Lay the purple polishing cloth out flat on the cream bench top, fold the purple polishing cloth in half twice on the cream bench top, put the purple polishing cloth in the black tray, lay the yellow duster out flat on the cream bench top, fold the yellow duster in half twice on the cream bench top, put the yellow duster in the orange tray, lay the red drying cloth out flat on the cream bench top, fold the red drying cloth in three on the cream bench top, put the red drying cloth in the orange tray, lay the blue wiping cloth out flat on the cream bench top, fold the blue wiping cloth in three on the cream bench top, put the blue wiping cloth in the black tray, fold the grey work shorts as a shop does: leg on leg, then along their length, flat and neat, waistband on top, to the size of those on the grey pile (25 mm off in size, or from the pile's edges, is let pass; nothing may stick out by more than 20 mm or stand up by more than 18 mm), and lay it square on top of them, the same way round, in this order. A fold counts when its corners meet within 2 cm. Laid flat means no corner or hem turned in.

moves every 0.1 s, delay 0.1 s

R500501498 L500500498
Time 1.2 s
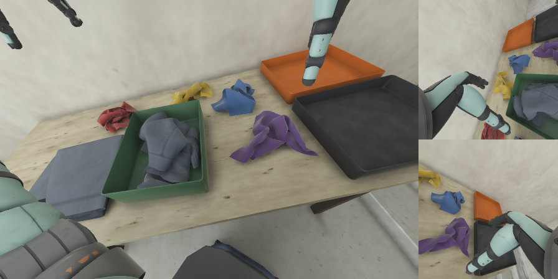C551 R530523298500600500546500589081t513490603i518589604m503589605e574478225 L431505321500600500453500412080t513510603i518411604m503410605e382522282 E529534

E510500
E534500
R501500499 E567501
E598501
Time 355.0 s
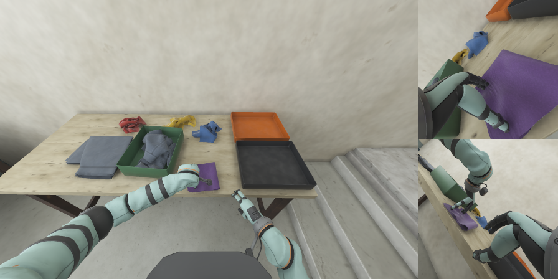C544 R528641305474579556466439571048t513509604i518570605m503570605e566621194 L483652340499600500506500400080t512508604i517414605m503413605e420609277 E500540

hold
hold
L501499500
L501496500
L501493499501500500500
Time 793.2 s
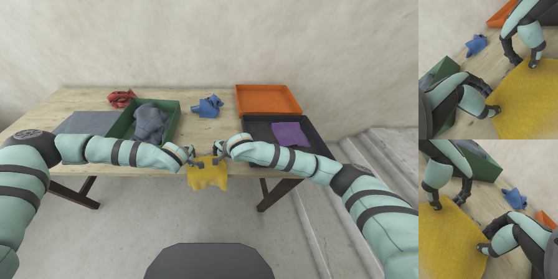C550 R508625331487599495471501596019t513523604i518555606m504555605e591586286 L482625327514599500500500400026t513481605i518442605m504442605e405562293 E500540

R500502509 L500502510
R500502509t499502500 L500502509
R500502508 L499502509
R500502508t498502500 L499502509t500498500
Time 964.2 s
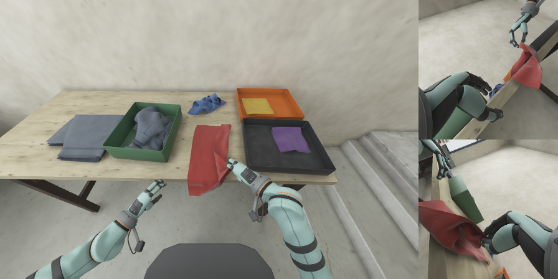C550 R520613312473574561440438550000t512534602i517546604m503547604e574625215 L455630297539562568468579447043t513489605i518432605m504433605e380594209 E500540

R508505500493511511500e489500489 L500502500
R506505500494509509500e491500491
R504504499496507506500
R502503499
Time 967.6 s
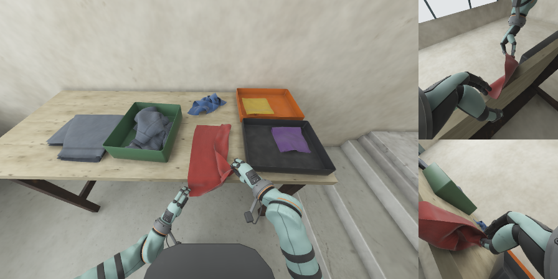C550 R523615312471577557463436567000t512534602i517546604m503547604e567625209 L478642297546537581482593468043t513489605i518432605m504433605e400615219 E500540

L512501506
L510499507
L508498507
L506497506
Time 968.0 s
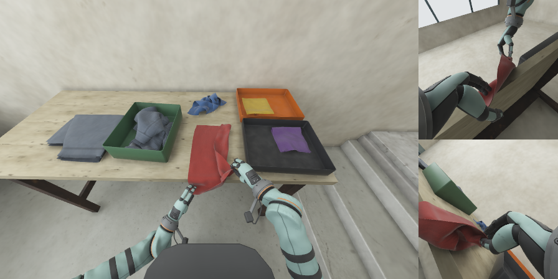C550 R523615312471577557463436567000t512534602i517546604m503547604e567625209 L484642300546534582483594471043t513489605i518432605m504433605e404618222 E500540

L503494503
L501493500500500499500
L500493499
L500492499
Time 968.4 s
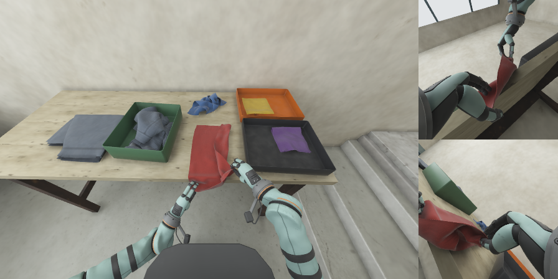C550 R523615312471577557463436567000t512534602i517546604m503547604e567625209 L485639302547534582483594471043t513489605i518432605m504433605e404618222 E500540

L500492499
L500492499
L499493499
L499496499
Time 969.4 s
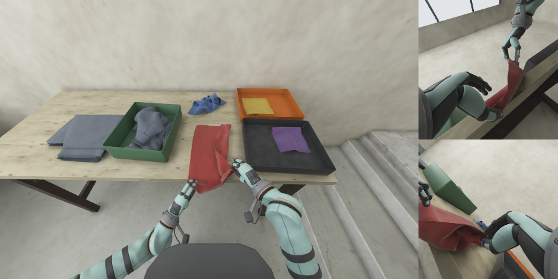C550 R523615312471577557463436567000t512534602i517546604m503547604e567625209 L485633301547534582484594471043t513489605i518432605m504433605e403617221 E500540

L500502500
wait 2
L501501504500500501500
L502501507
hold
L500502501500501500500
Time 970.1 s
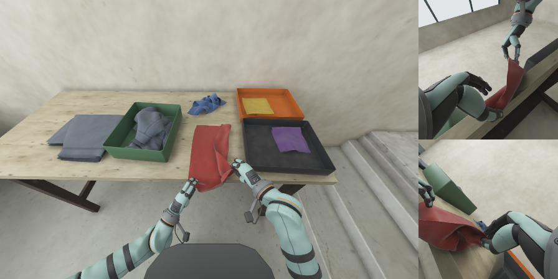C550 R523615312471577557463436567000t512534602i517546604m503547604e567625209 L485632303546534582483594471043t513489605i518432605m504433605e403617222 E500540

hold
hold
hold
L500503498t500495500i500506500m500506500
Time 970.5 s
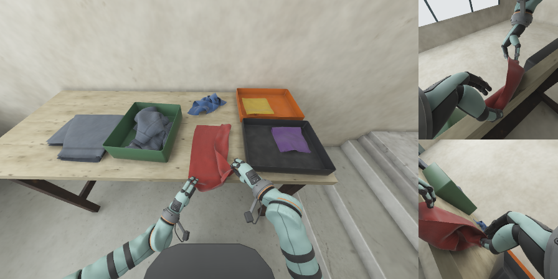C550 R523615312471577557463436567000t512534602i517546604m503547604e567625209 L485633304547534581483594471043t513489605i518432605m504433605e403617223 E500540

L499505497t500490500i500511500m500511500
L499506496t500488500i500512500m500512500
L499506496t500488500i500513500m500512500
L499506496500499500500t500490500i500506500m500506500
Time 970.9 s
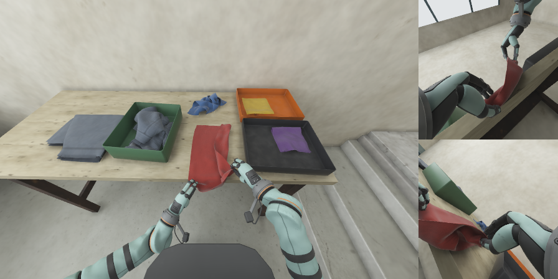C550 R523615312471577557463436567000t512534602i517546604m503547604e567625209 L485634302547534581482594471022t513479605i518444606m504444606e403617222 E500540

L498506496t500496500i500506500m500506500
L498505496t500498499i500503499m500502499
L499504496t500494498i500506498m500503499
L499503498t501490497i500508498m500504499
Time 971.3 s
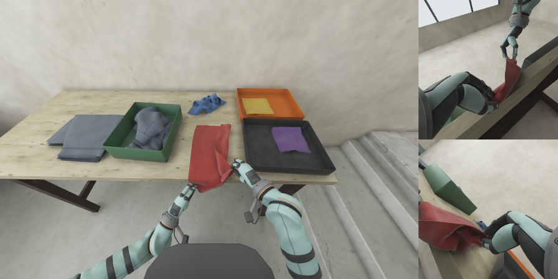C550 R523615312471577557463436567000t512534602i517546604m503547604e567625209 L484635301546534582483594471008t513472604i518451605m504451605e402617221 E500540

Lt501490497i500507498m500504499
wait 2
Lt500497499i499503499
Lt500495499i499504499
Lt501494498i499505498
Lm500502500
Lt501493498i500506498
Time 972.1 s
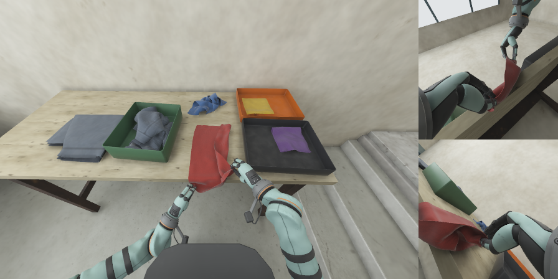C550 R523615312471577557463436567000t512534602i517546604m503547604e567625209 L484636301546534582483594471000t513466603i517455605m504455604e402617221 E500540

hold
Lm500502499
Li499507498
Lm500502499
Lt501492497m500502499
Re505500502 L500500499499500501500e501500495
L500496500497500502500
R500501499499499500500e509500505 L499491500495500503500
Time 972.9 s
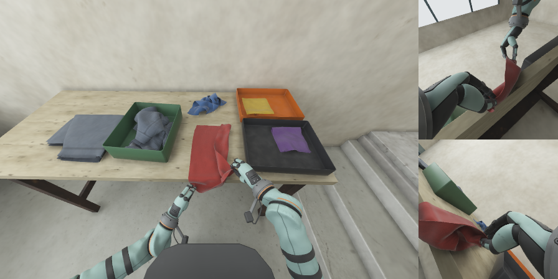C550 R523615312471577557463436568000t512534602i517546604m503547604e568625209 L484635300546535582482594470000t513466604i517456605m503456604e402617220 E500540

R500501500e513499506 L498487499493500503500
R501500500499499500500 L498485499492500504500
R501500499e511499505 L498485500492500505500
R501500499 L498486501493500505500
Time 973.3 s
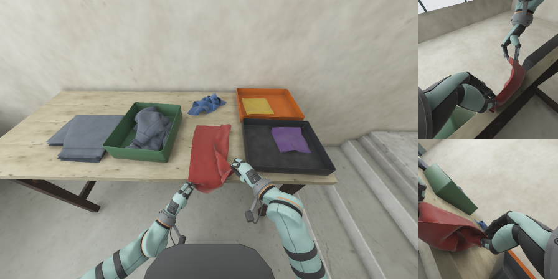C550 R523615312470578555462437568000t512534602i517546604m503547604e572625211 L483630301544546577477589460000t513466604i517456605m503456604e402615214 E500540

R502500499500499500500 L498484503495500503500e505501491
R502500499499499500500 L498486505494500503500e479493524
R501499500 L498489509493500505500
R501498501 L498491511492500505500
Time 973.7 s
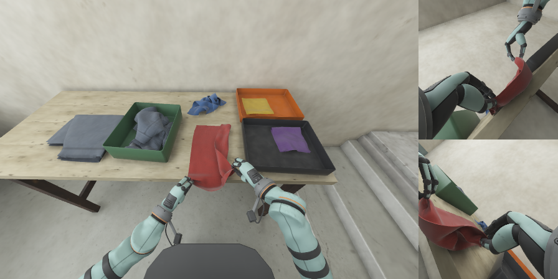C550 R524613312469578554462438568000t512534602i517546604m503547604e575624213 L482622302541557571471582451000t513466604i517456605m503456604e398614217 E500540

R502498500 L498489509492500504500
R502499499500499500500 L498488509492500505500
R501498500 L498488510492500505500
R502498501 L498488511492500504500
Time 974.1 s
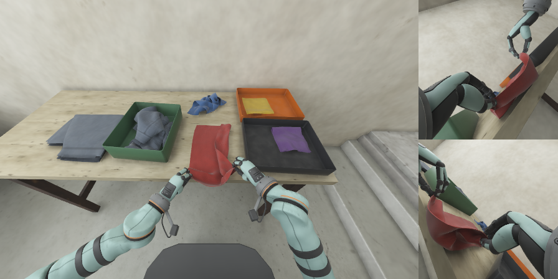C550 R524612312469578554461438568000t512534602i517546604m503547604e576624214 L481617306537567565466575442000t513466604i517456605m503456604e392610228 E500540

R502498500499500500500 L498488510492500504500
R501498499 L499489509493500504500
R501499499 L499491507494500503500
R501501500500499500500 L499494504496500502500
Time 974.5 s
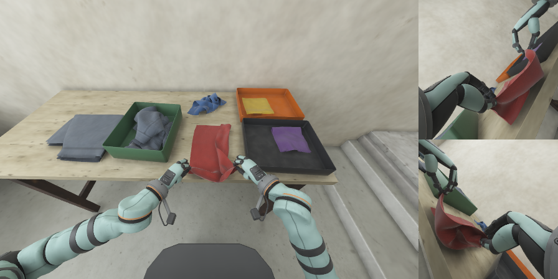C550 R525610312469579553461439569000t512534602i517546604m503547604e577624215 L480612311532576556462565434000t513466604i517456605m503456604e389604242 E500540

R500501500
L500501500
hold
L500502500500500501500
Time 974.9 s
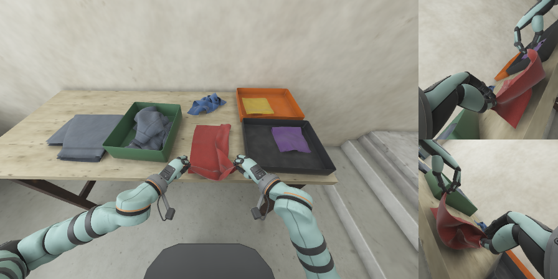C550 R525610312469579553460439568000t512534602i517546604m503547604e577624216 L480610312531578554461562432000t513466604i517456605m503456604e388602246 E500540

hold
L500502499500500500500
L500501499
R501497501499500499500 L500496501499500500500
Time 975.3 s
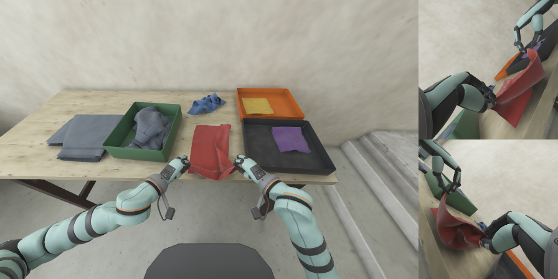C550 R525610312469579553460439568000t512534602i517546604m503547604e577624216 L480610312531579553460562432000t513466604i517456605m503456604e388602246 E500540

R501491504498500498500 L501491504497500501500
R502483508496500497500 L502483509495500503500
R503477511494499496500 L502476512494500504500
R503474512494499496500 L502473512494500504500e503479536
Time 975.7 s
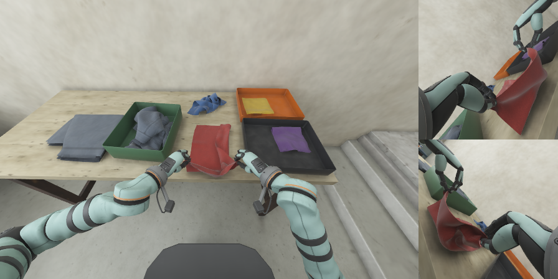C550 R526604315471583549458444571000t512534602i517546604m503547604e577625224 L480604315528582549459557429000t513466604i517456605m503456604e389600252 E500540

R502474512494499496500 L502473512494500504500
R502473512494499496500 L502472512494500504500
R503473512494499496500 L501472512493500503500
R503472511494499496500 L500471511494500503500
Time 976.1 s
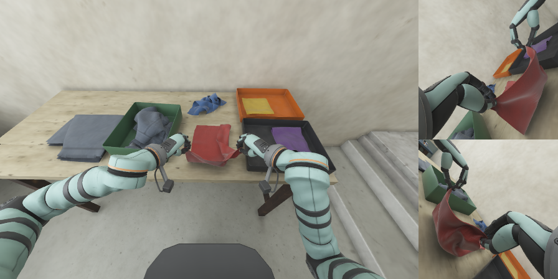C550 R527592320476588540453453575000t512534602i517546604m503547604e577622246 L481591321523588541456547424000t513466604i517456605m503456604e391591268 E500540

R501470509496500497500 L500470508496500503500
R500470507497500497500 L500470507496500502500
R499470506496500498500e501473541 L500470506496500502500
R499471507497500498500 L500471506497500502500
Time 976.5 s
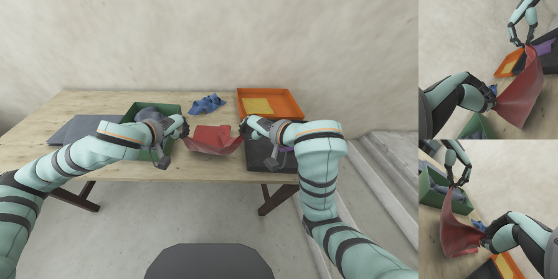C550 R527579324480592534451461578000t512534602i517546604m503547604e579612267 L481578324520592534454540420000t513466604i517456605m503456604e393578279 E500540

R499471507497500498500 L500470506497500502500
R499470507497500498500 L500470506497500502500
R499470506497500498500e507462530 L500471506497500502500
R499471505497500498500 L501471506497500501500
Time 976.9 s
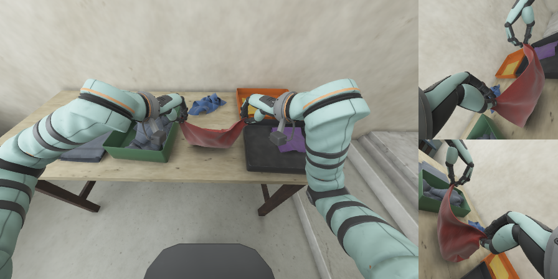C550 R527566328483594529450466580000t512534602i517546604m503547604e581598282 L480565327517594530453534419000t513466604i517456605m503456604e394565286 E500540

R499471504497500498500 L501471505497500501500
R499469502498500499500e507462519 L500470502498500501500
R501468501499500500500 L500470500498500501500
R501469500499500500500 L500471499
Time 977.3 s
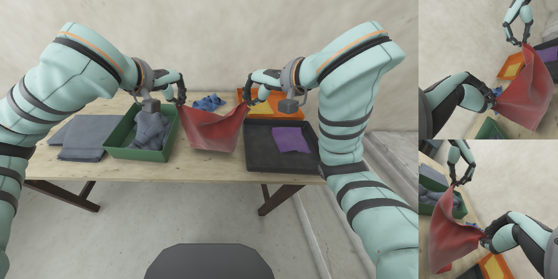C550 R526552329485596525449471581000t512534602i517546604m503547604e585580292 L480552329515595526452530417000t513466604i517456605m503456604e397553289 E500540

R500470499499500499500e505464511 L500470499499500501500
R499471498499500499500 L499469499499500501500
R499471498498500500500 L499469499499500501500
R499470499e500466506 L500469499499500501500
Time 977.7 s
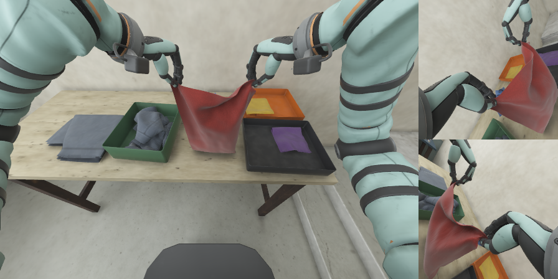C550 R526538329487596523449474582000t512534602i517546604m503547604e588564297 L480538329514596523452527417000t513466604i517456605m503456604e399542291 E500540

R500470499499500499500 L500469498498500501500
R500475499e497473503 L500475499
R500482498 L500482499
R500491498500500500500 L500490499
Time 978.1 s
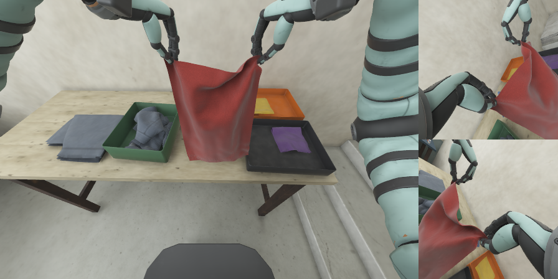C550 R526526329488597521448476582000t512534602i517546604m503547604e588550299 L480526329512597521452524416000t513466604i517456605m503456604e401531291 E500540

R500497499
hold
hold
hold
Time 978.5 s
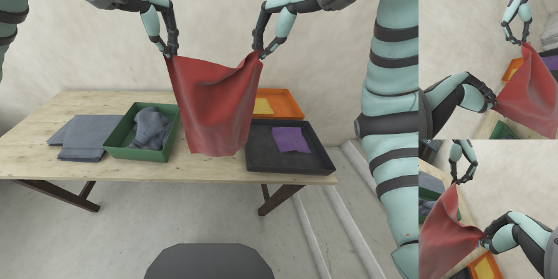C550 R526525329488597521448476582000t512534602i517546604m503547604e588547299 L480524329513597521452525416000t513466604i517456605m503456604e402529291 E500540

hold
hold
L500500498
R500500498
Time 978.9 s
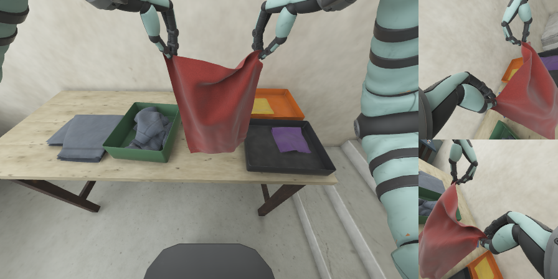C550 R526525329488597521448476582000t512534602i517546604m503547604e588547299 L480524329513597521452525416000t513466604i517456605m503456604e402529291 E500540

L500500498
hold
hold
hold
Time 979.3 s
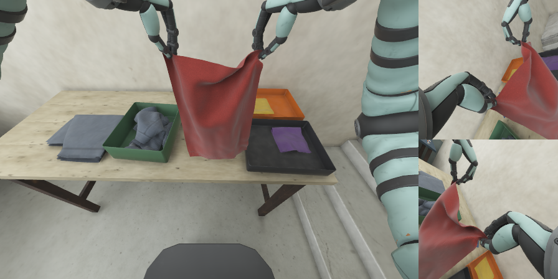C550 R526524329488597521448476582000t512534602i517546604m503547604e588547299 L480524329513597521452525416000t513466604i517456605m503456604e402529291 E500540

hold
hold
hold
hold
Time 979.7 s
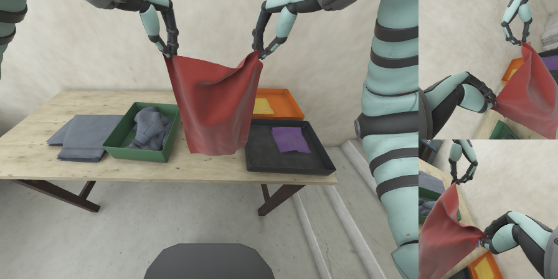C550 R526525329488597521448476582000t512534602i517546604m503547604e588547299 L480524329513597521452525416000t513466604i517456605m503456604e402529291 E500540

hold
hold
hold
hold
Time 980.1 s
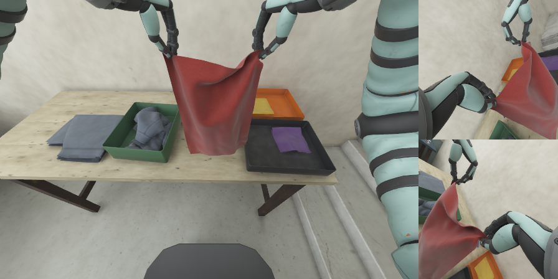C550 R526525329488597521448476582000t512534602i517546604m503547604e588547299 L480524329513597521452525416000t513466604i517456605m503456604e402529291 E500540

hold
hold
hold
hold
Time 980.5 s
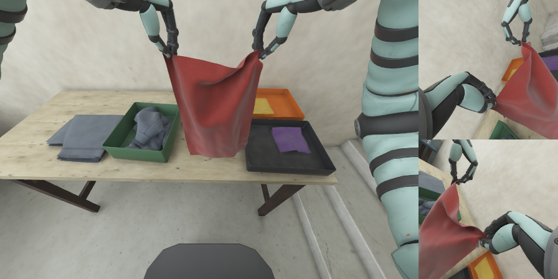C550 R526525329488597521448476582000t512534602i517546604m503547604e588547299 L480524329513597521452525416000t513466604i517456605m503456604e402529291 E500540

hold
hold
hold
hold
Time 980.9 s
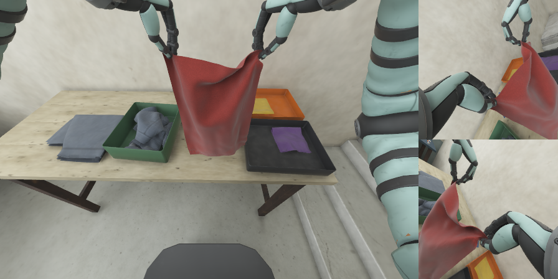C550 R526525329488597521448476582000t512534602i517546604m503547604e588547299 L480524329513597521452525416000t513466604i517456605m503456604e402529291 E500540

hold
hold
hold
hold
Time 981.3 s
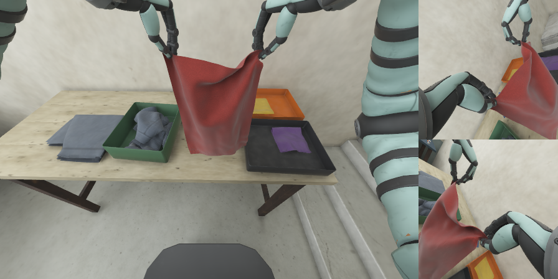C550 R526525329488597521448476582000t512534602i517546604m503547604e588547299 L480524329513597521452525416000t513466604i517456605m503456604e402529291 E500540

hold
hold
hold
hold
R501501493498499499500 L499501493498500501500
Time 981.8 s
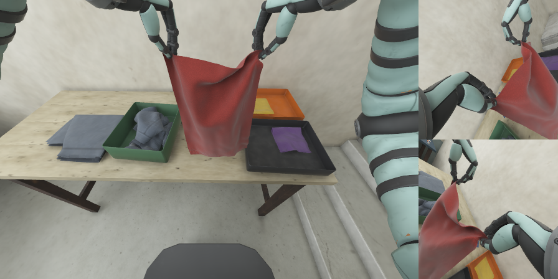C550 R526525329488597521448476582000t512534602i517546604m503547604e588547299 L480524329513597521452525416000t513466604i517456605m503456604e402529291 E500540

R501501486496499498500 L499501486496500503500
R502501478494499496500 L498502478494500504500
R503502473493499496500e513479492 L497503472493500504500
R502502471493499496500 L496503470492500504500
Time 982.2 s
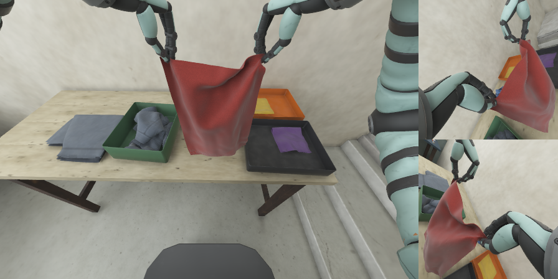C550 R527525324491598515447482583000t512534602i517546604m503547604e592542297 L480524323509598516451518415000t513466604i517456605m503456604e401525289 E500540

R501502472492498495500 L495503472492500505500
R502502473491498495500 L495503473492501505500
R502504474492499496500 L496505474492501505500e499489494
R502513481494499496500e510490491 L498512481493500504500
